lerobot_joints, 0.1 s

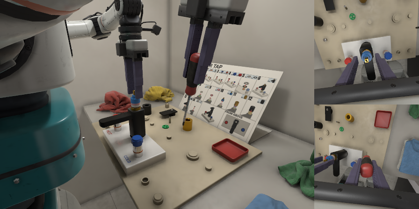R joints 114 42 -91 109 -63 87 -111, 395 -111 303, 0 21 -98, 0 -98 -21, 29. L joints 96 34 -82 123 101 -97 91, 333 98 218, 0 0 -100, 0 -100 0, 52. Torso joints 359. Base. Camera 117 -397 382, 49 79 -36, 85 -53 -2
{"right_j1.pos": 114.5, "right_j2.pos": 42.3, "right_j3.pos": -90.9, "right_j4.pos": 109.4, "right_j5.pos": -63.1, "right_j6.pos": 87.1, "right_j7.pos": -111.2, "right_grip.pos": 22, "left_j1.pos": 96.4, "left_j2.pos": 33.5, "left_j3.pos": -81.5, "left_j4.pos": 123.3, "left_j5.pos": 101.1, "left_j6.pos": -97.0, "left_j7.pos": 90.8, "left_grip.pos": 40, "t1.pos": 359.2, "forward.pos": 0.0, "left.pos": 0.0, "turn_left.pos": 0.0}

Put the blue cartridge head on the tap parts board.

{"right_j1.pos": 114.5, "right_j2.pos": 42.3, "right_j3.pos": -90.9, "right_j4.pos": 109.4, "right_j5.pos": -63.0, "right_j6.pos": 87.1, "right_j7.pos": -111.2, "right_grip.pos": 0, "left_j1.pos": 95.5, "left_j2.pos": 33.7, "left_j3.pos": -82.3, "left_j4.pos": 123.6, "left_j5.pos": 99.8, "left_j6.pos": -96.4, "left_j7.pos": 90.7, "left_grip.pos": 40, "t1.pos": 359.2, "forward.pos": -0.2, "left.pos": 0.0, "turn_left.pos": 0.0}
